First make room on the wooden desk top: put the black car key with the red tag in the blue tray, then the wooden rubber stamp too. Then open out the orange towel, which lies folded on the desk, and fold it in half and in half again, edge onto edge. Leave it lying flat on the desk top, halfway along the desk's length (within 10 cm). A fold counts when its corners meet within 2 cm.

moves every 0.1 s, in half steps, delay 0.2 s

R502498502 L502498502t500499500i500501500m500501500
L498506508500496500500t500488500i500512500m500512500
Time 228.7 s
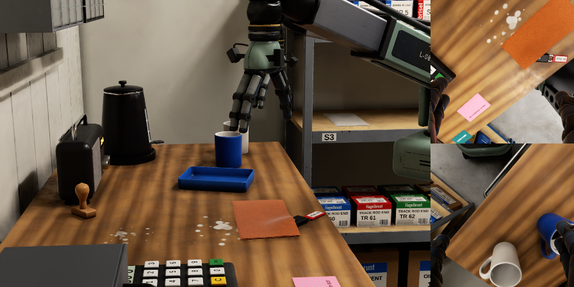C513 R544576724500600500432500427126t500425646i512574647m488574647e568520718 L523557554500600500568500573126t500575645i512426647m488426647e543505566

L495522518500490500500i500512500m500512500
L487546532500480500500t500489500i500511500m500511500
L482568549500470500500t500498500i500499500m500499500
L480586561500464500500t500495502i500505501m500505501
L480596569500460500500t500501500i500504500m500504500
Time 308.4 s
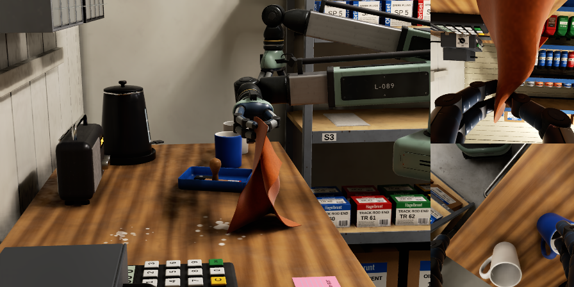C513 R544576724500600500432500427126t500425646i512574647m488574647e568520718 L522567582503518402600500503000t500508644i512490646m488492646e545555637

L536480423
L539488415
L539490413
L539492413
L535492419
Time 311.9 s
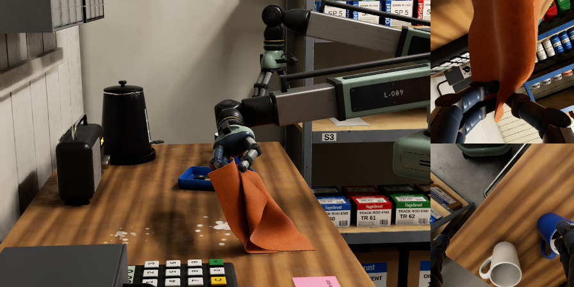C513 R544576724500600500432500427126t500425646i512574647m488574647e568520718 L509582551503525403588454492000t500508644i512490646m488492646e533563612

L442558500513512468500
L442556500515512468500
L440554498517512465500
L440552498517512465500
L440550498515514468500
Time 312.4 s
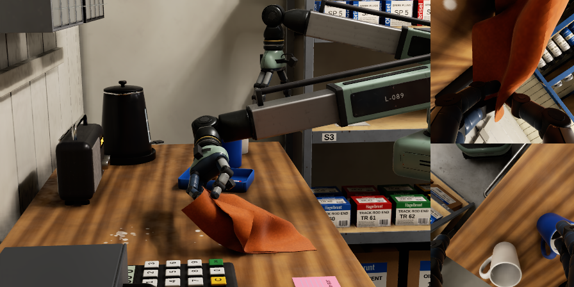C513 R544576724500600500432500427126t500425646i512574647m488574647e568520718 L496595551503532405575436481000t500508644i512490646m488492646e520570611

L440548500515514470500
L440544500515514470500
L440540498515514472500
L448532498513514474500
L460524499509512480500
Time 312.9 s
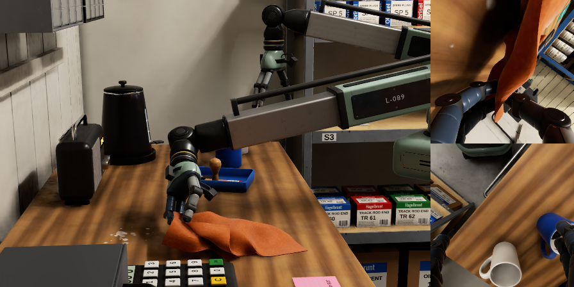C513 R544576724500600500432500427126t500425646i512574647m488574647e568520718 L483606550504542409555423467000t500508644i512490646m488492646e507575608

L478512501
L490504500504504496500
hold
hold
hold
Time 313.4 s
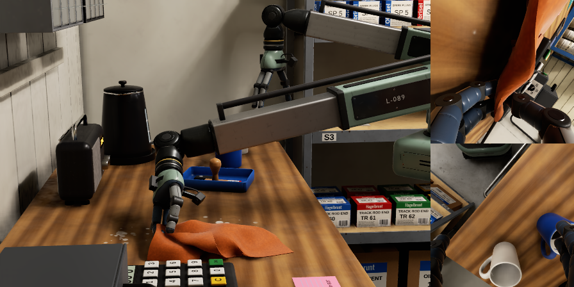C513 R544576724500600500432500427126t500425646i512574647m488574647e568520718 L476611550503547412544420459000t500508644i512490646m488492646e499577606

L502496502500498500500t500496498i500505498m500504498
Lt500503500i500498500m500497500
Lt500512501i500490500m500489500
Lt500515501i500488500m500487500
hold
hold
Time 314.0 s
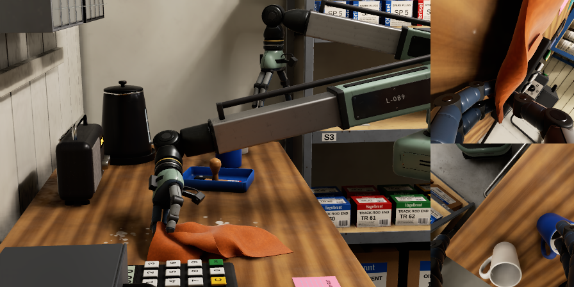C513 R544576724500600500432500427126t500425646i512574647m488574647e568520718 L476611550503547412544420459006t500512645i512488646m488489646e498577606

Lt500502500
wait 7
Lt500495500i500505500m500504500
hold
Lt500495500
Lt500495500i500505500m500504500
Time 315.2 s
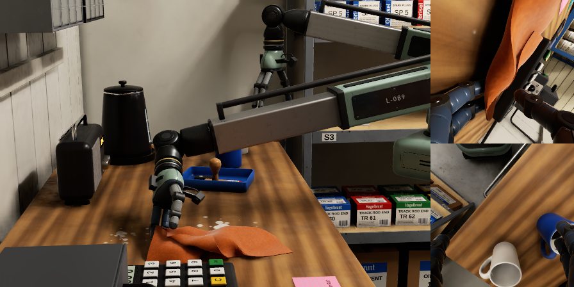C513 R544576724500600500432500427126t500425646i512574647m488574647e568520718 L476611550504547412544420459027t500522645i512479646m488479646e498577606

Lt500495500i500505500m500504500
Lt500495500i500505500m500504500
Lt500495500i500505500m500504500
Lt500495500i500505500m500504500
Lt500495500i500505500m500504500
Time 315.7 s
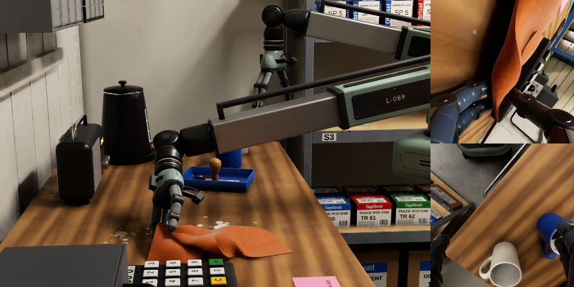C513 R544576724500600500432500427126t500425646i512574647m488574647e568520718 L476611550504547412544420459012t500514645i512486647m488485646e498577606

Lt500495500i500505500m500504500
Lt500495500i500505500m500504500
Lt500495500i500506500m500504500
Lt500494499i500507499m500505500
Lt500498499i500509499m500505500
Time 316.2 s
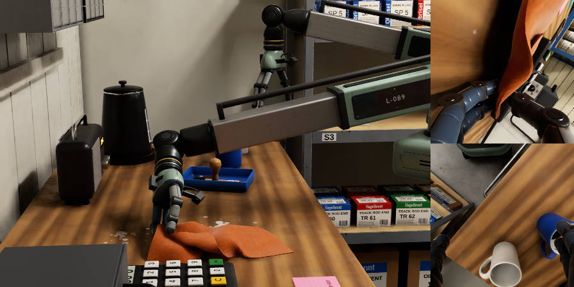C513 R544576724500600500432500427126t500425646i512574647m488574647e568520718 L476611550504547412544420459001t500509646i512491648m488490647e498577606

Li500504498m500506500
Lm500507499
Lm500507499
Lt500493497i500509497m500504498
Lt500489496i500512496m500505497
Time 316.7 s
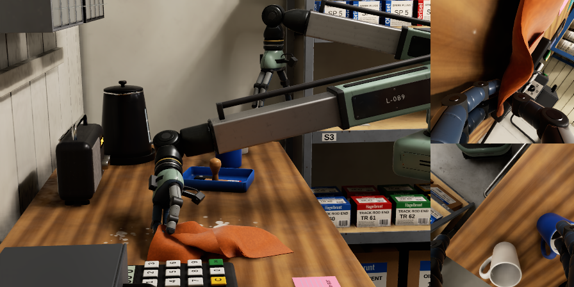C513 R544576724500600500432500427126t500425646i512574647m488574647e568520718 L476611550504547412544420459000t500510647i512492648m488494648e498577606

Lt500487494i500514495m500507496
Li500513495
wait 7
L506486502496498506500
L512472502494494512500
L520452501491490522500
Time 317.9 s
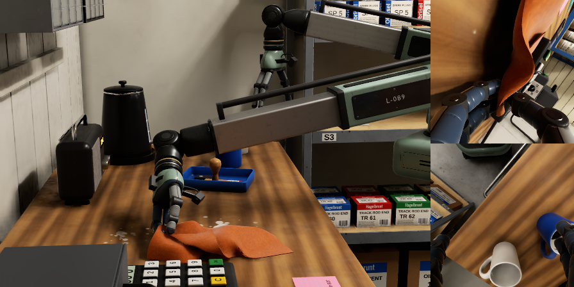C513 R544576724500600500432500427126t500425646i512574647m488574647e568520718 L476611550504547412544420459000t500510647i512492649m488495647e498577606

L526436501487486530500
L534424503485484536500
L540418505483482539500
L552416504483484541500
L560416504483484541500
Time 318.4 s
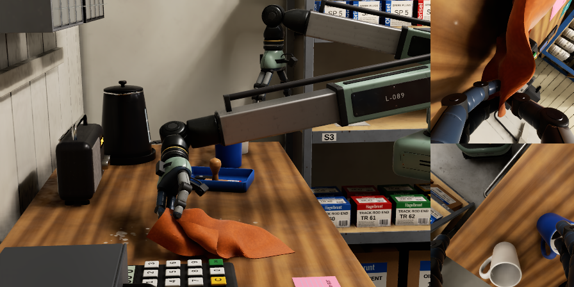C513 R544576724500600500432500427126t500425646i512574647m488574647e568520718 L480602550503542409559426468000t500510647i512492649m488495647e503572608

L568416504483484543500
L572416504483484543500
L576418504483486541500
L578422504485486540500
L582428505485488538500
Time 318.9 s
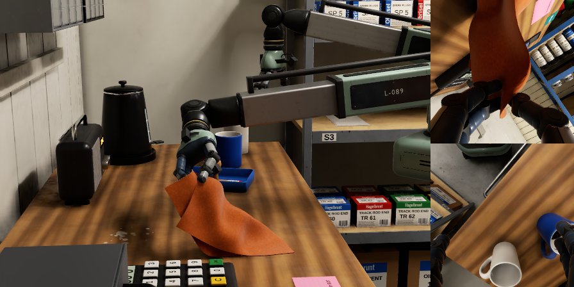C513 R544576724500600500432500427126t500425646i512574647m488574647e568520718 L492584551503532405582445484000t500510647i512492649m488495647e516562610

L584436505487488538500
L586440505487490536500
L588446503487492534500
L588452503489492532500
L586458503491492530500
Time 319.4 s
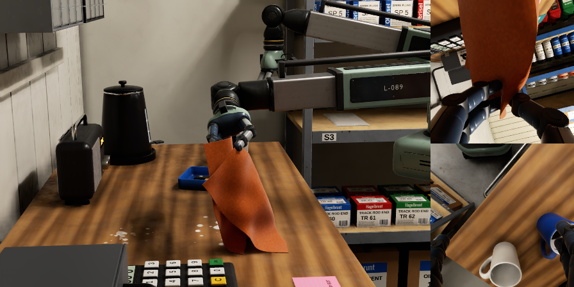C513 R544576724500600500432500427126t500425646i512574647m488574647e568520718 L509569551503523403595470496000t500510647i512492649m488495647e532554612

L580468503493492528500
L574478504495494526500
L566486504497496522500
L556490504499496518500
L538494503
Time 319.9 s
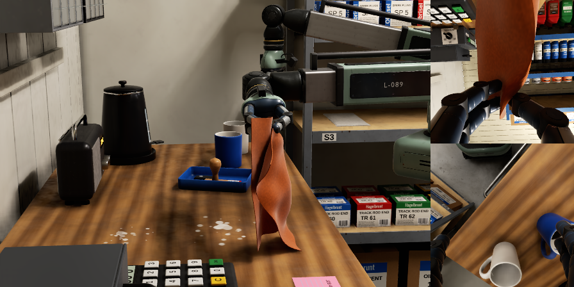C513 R544576724500600500432500427126t500425646i512574647m488574647e568520718 L527561552503518402600491502000t500509647i512492649m488495647e550550614

L518496501500498506500
hold
hold
hold
hold
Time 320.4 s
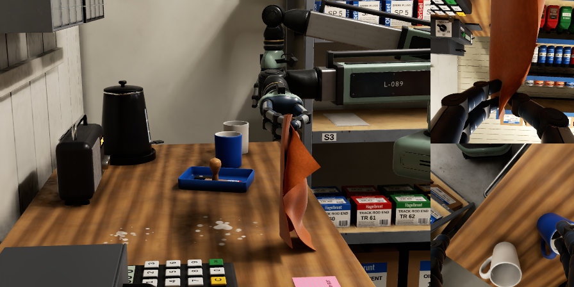C513 R544576724500600500432500427126t500425646i512574647m488574647e568520718 L534560552503517402600500503000t500509647i512492649m488495647e557549614

L502498502
hold
hold
hold
hold
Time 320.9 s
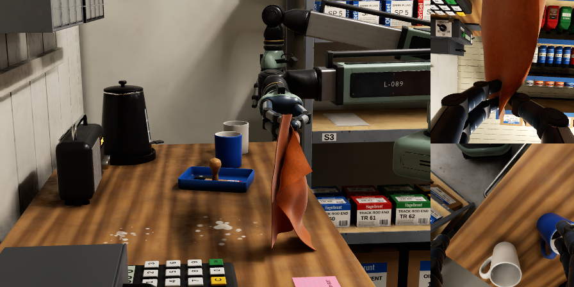C513 R544576724500600500432500427126t500425646i512574647m488574647e568520718 L534560552503517402600500504000t500509647i512492649m488495647e557549614

hold
hold
hold
hold
hold
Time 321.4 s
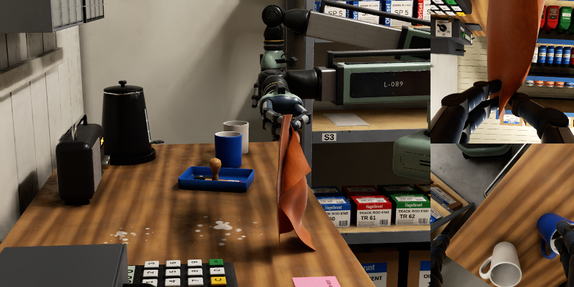C513 R544576724500600500432500427126t500425646i512574647m488574647e568520718 L534560552503517402600500504000t500509647i512492649m488495647e557549614

hold
hold
hold
hold
hold
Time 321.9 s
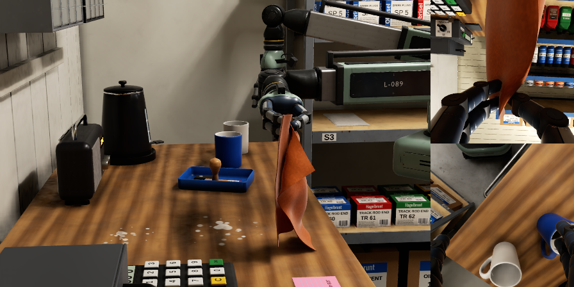C513 R544576724500600500432500427126t500425646i512574647m488574647e568520718 L534560552503517402600500504000t500509647i512492649m488495647e557549614

hold
hold
hold
hold
hold
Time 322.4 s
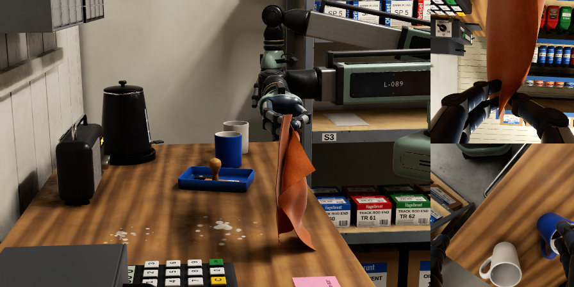C513 R544576724500600500432500427126t500425646i512574647m488574647e568520718 L534560552503517402600500504000t500509647i512492649m488495647e557549614

hold
L496506500500500492500
L490514500499502484500
L476528501501504474500
L464536501501508466500
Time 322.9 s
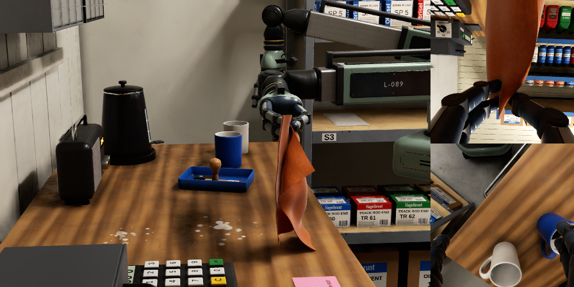C513 R544576724500600500432500427126t500425646i512574647m488574647e568520718 L534561552504517402600498503000t500509647i512492649m488495647e557549614

L446538502503510464500
L434532500503510464500
L424528500503510468500
L420526501503510470500
L418526503503512470500
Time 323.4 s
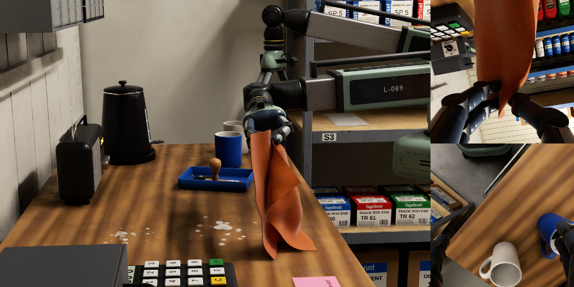C513 R544576724500600500432500427126t500425646i512574647m488574647e568520718 L524568552503518402597474498000t500509647i512492649m488495647e549555614

L418528505503512470500
L418532507503514470500
L420534509503516472500
L420536511503518474500
L420536513501518474500
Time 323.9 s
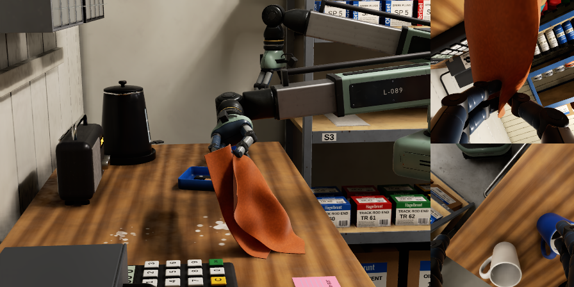C513 R544576724500600500432500427126t500425646i512574647m488574647e568520718 L506575552499520402588453489000t500509647i512492649m488495647e533559614

L420538515501518474500
L423540518501518474500
L427540522503518476500
L429540524503518476500
L431542526503518476500
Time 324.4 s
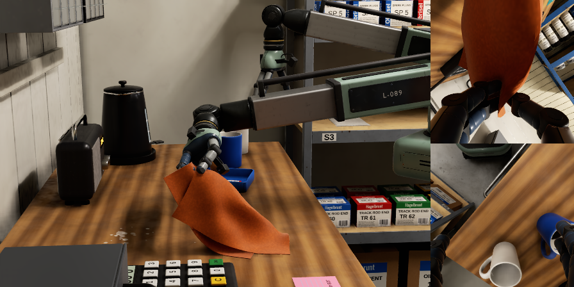C513 R544576724500600500432500427126t500425646i512574647m488574647e568520718 L489584555490522403575438478000t500509647i512492649m488495647e521566615

L433542526503518476500
L433542528503518478500
L435542530503518478500
L435542530501520478500
L437542528503518478500
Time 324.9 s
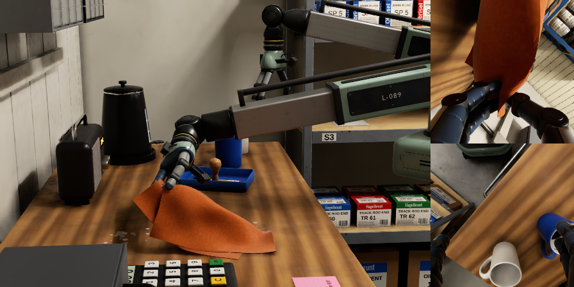C513 R544576724500600500432500427126t500425646i512574647m488574647e568520718 L474593560483527405560426468000t500509647i512492649m488495647e510572618

L441544524505518478500
L449544522511518476500
L459544519515518476500
L466540515519518477500
L474534511517514479500
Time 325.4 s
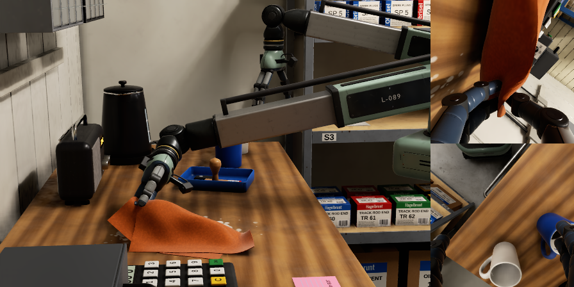C513 R544576724500600500432500427126t500425646i512574647m488574647e568520718 L461603566475534409542419458000t500509646i512493649m488495647e501577621

L482526509515512484500
L490516506
hold
hold
hold
